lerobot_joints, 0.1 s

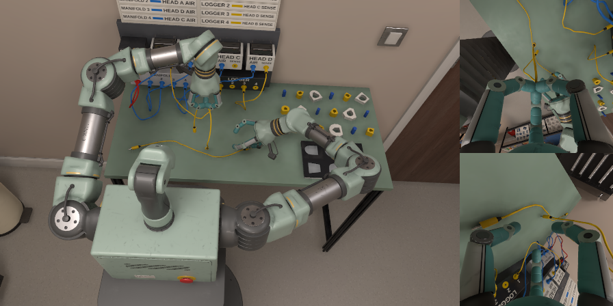R joints 84 65 -97 105 146 -58 -53, 461 -203 940, 5 77 -64, 4 64 77, 59, tips 0 -38 147, 32 18 146, -32 19 146. L joints 112 0 -84 77 -113 124 37, 458 -81 1137, 0 0 -100, 100 0 0, 0, tips 0 7 134, 7 -5 135, -5 -3 133. Torso joints 353. Base. Camera -284 -134 2035, 53 -3 -85, 2 -100 5
{"right_j1.pos": 83.7, "right_j2.pos": 65.0, "right_j3.pos": -97.0, "right_j4.pos": 104.7, "right_j5.pos": 146.0, "right_j6.pos": -57.5, "right_j7.pos": -53.1, "right_grip.pos": 41, "right_thumb_x.pos": 0.0, "right_thumb_y.pos": -37.9, "right_thumb_z.pos": 147.0, "right_index_x.pos": 32.3, "right_index_y.pos": 18.3, "right_index_z.pos": 146.1, "right_middle_x.pos": -32.4, "right_middle_y.pos": 18.8, "right_middle_z.pos": 146.2, "left_j1.pos": 112.1, "left_j2.pos": -0.3, "left_j3.pos": -84.2, "left_j4.pos": 77.2, "left_j5.pos": -113.3, "left_j6.pos": 124.2, "left_j7.pos": 36.8, "left_grip.pos": 0, "left_thumb_x.pos": 0.0, "left_thumb_y.pos": 6.8, "left_thumb_z.pos": 133.8, "left_index_x.pos": 7.0, "left_index_y.pos": -5.0, "left_index_z.pos": 134.6, "left_middle_x.pos": -4.8, "left_middle_y.pos": -3.4, "left_middle_z.pos": 132.9, "t1.pos": 353.2, "forward.pos": 0.0, "left.pos": 0.0, "turn_left.pos": 0.0}

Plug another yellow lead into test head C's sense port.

{"right_j1.pos": 83.6, "right_j2.pos": 65.0, "right_j3.pos": -97.0, "right_j4.pos": 104.7, "right_j5.pos": 146.0, "right_j6.pos": -57.5, "right_j7.pos": -53.1, "right_grip.pos": 42, "right_thumb_x.pos": 0.0, "right_thumb_y.pos": -37.9, "right_thumb_z.pos": 147.1, "right_index_x.pos": 32.7, "right_index_y.pos": 18.3, "right_index_z.pos": 146.2, "right_middle_x.pos": -32.7, "right_middle_y.pos": 19.1, "right_middle_z.pos": 146.2, "left_j1.pos": 112.2, "left_j2.pos": -0.6, "left_j3.pos": -84.4, "left_j4.pos": 76.4, "left_j5.pos": -113.3, "left_j6.pos": 124.2, "left_j7.pos": 36.3, "left_grip.pos": 0, "left_thumb_x.pos": 0.0, "left_thumb_y.pos": 1.9, "left_thumb_z.pos": 130.2, "left_index_x.pos": 0.7, "left_index_y.pos": -0.5, "left_index_z.pos": 129.3, "left_middle_x.pos": -0.8, "left_middle_y.pos": -0.5, "left_middle_z.pos": 129.4, "t1.pos": 353.2, "forward.pos": 0.1, "left.pos": 0.0, "turn_left.pos": 0.0}
